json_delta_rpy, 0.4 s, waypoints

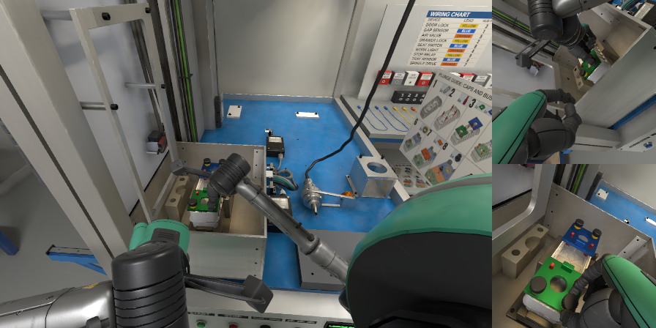R 489 -236 978, 14 20 -97, 80 -60 -1, 9, tips 15 29 125, 15 64 126, 6 43 74, -10 40 66, -22 39 60. L 319 -62 1072, 26 25 -93, -83 55 -9, 0, tips 33 -78 95, 29 -110 121, 5 -40 64, -10 -37 59, -22 -38 54. Base. Head -36 36. Camera 83 -51 1437, 65 -47 -60, -58 -81 2

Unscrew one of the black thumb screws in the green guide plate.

{"right": {"position": {"x": 2.1, "y": 0.8, "z": 0.0}, "rotation": {"roll": -6.6, "pitch": 4.5, "yaw": 36.2}, "grip": 0.00, "thumb": {"thumb_x": 1.4, "thumb_y": 17.2, "thumb_z": -5.2}, "index": {"index_x": 3.1, "index_y": -18.5, "index_z": -6.2}, "middle": {"middle_x": 0.1, "middle_y": 0.2, "middle_z": -4.7}, "ring": {"ring_x": 0.1, "ring_y": -0.1, "ring_z": -4.7}, "little": {"little_x": 1.5, "little_y": 0.1, "little_z": -4.8}}, "left": {"position": {"x": 0.2, "y": -0.4, "z": -0.1}, "rotation": {"roll": 0.0, "pitch": 0.2, "yaw": -0.2}, "thumb": {"thumb_x": 0.2, "thumb_y": -0.3, "thumb_z": 0.4}, "index": {"index_x": 0.6, "index_y": 0.5, "index_z": 0.0}, "middle": {"middle_x": 0.0, "middle_y": 0.0, "middle_z": -0.1}, "ring": {"ring_x": 0.2, "ring_y": -0.2, "ring_z": 0.7}, "little": {"little_x": 0.1, "little_y": 0.0, "little_z": -0.1}}, "base": {"forward": 0.0, "left": -0.4, "turn_left": 0.0}}
